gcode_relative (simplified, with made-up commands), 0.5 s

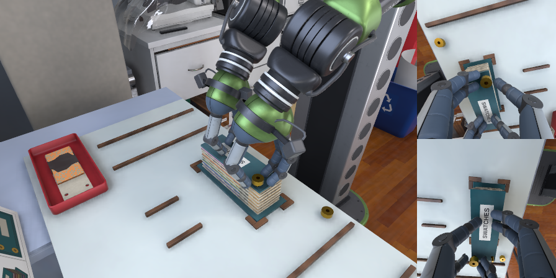R 462 117 94, 0 0 -100, -98 -18 0, 15, tips 0 -16 144, 12 16 146, -12 16 146. L 481 221 98, 0 0 -100, 95 -31 0, 24, tips 0 22 146, 12 -20 146, -12 -20 146. Base. Camera 749 465 446, -46 -66 -60, -81 59 -3

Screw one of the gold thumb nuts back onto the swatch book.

T1 G91 G1 X0.0 Y0.0 Z0.0 A0.0 B0.0 C0.0 S17.9
T2 G91 G1 X0.0 Y0.0 Z0.0 A0.0 B0.0 C0.0 S13.6
T2 M100 (thumb) 0.0 -4.6 0.4
T2 M100 (index) 0.0 5.8 1.1
T2 M100 (middle) 0.0 6.2 1.1
